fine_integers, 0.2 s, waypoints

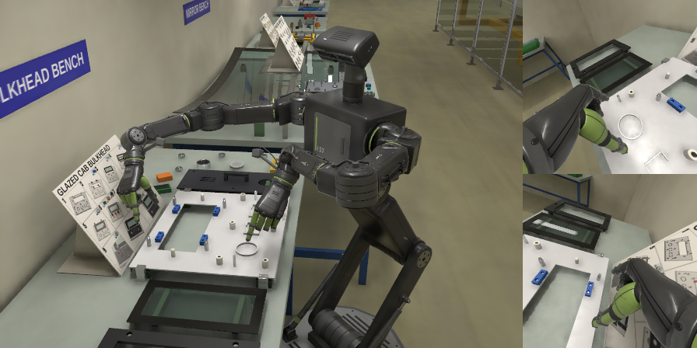R 632 -219 125, -21 27 -94, 78 62 0, 67, tips 16 -9 124, 15 103 125, 7 43 74, -10 41 66, -21 40 59. L 419 58 126, 20 -28 -94, -80 -60 0, 66, tips 15 10 124, 16 -100 126, 6 -43 74, -10 -40 66, -22 -39 60. Base. Camera 1038 1034 846, -49 -75 -43, -83 55 -1
63227,-21889,12543,-12216,-25410,-2200,6723,1555,-926,12382,1517,10267,12473,664,4325,7368,-1008,4061,6597,-2107,3960,5917,41876,5804,12640,26360,-13192,4624,6596,1528,950,12378,1573,-9966,12569,606,-4326,7441,-976,-4044,6629,-2154,-3920,5954,0,0,0

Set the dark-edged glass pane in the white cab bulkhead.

63019,-21962,12651,-12210,-25410,-2200,6724,1561,-934,12380,1522,10263,12476,666,4326,7379,-1014,4032,6529,-2152,3962,5858,41698,5574,12728,26369,-13193,4616,6594,1535,980,12431,1574,-10265,12466,608,-4325,7403,-979,-4045,6680,-2123,-3873,5962,3287,3282,497
